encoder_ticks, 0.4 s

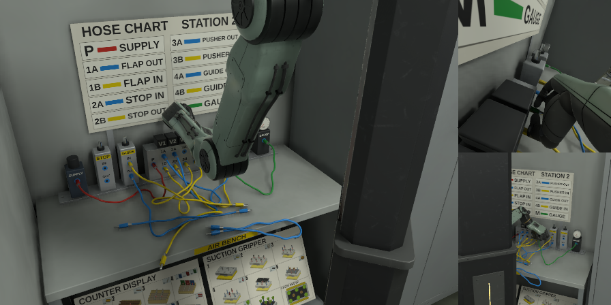R joints 45 23 70 -39 -80 101, 418 -528 62, 19 -23 -95, -75 -66 1, 7, tips 19 38 127, 24 74 131, 8 54 76, -14 51 68. Torso joints 761. Base. Camera -57 642 733, 28 -84 -46, -95 -32 0
2565,2304,2848,1603,1136,3199,7,19,38,127,24,74,131,8,54,76,-14,51,68,761,0,0,2048

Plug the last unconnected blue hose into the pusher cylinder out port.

2567,2281,2922,1611,1109,3152,5,22,40,129,24,74,130,7,53,88,-14,48,79,761,0,0,2048
